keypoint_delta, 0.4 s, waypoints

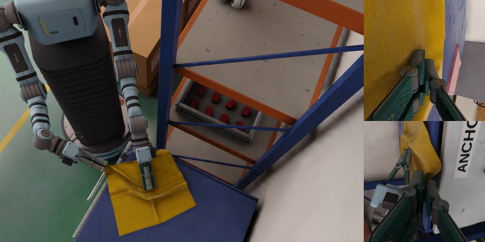R -200 1233 354, 90 29 -33, -27 96 10, 2. L -19 1240 285, 22 41 -88, 10 -91 -40, 0. Camera 2367, 8 91 41, 100 -8 0

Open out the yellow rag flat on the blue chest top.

R506501493496506496498498495 L505505487501497499501497498
